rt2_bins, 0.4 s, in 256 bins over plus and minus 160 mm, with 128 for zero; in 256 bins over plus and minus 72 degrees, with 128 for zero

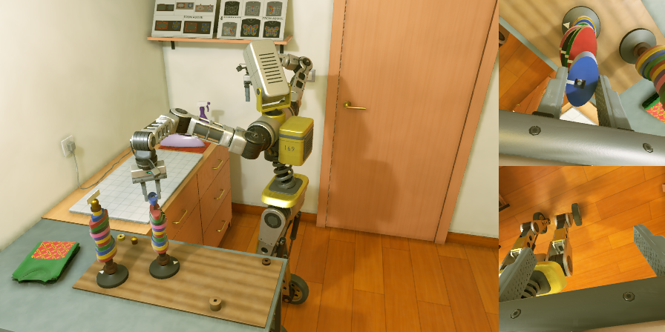R 273 -297 1256, 0 0 -100, 0 -100 0, 110. L 245 615 1177, 0 -1 -100, 74 67 0, 32. Base. Camera -535 1504 1894, 37 -80 -47, -91 -41 -2

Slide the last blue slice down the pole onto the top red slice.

0 128 128 128 128 128 128 0 128 128 106 128 128 128 184 128 128 128
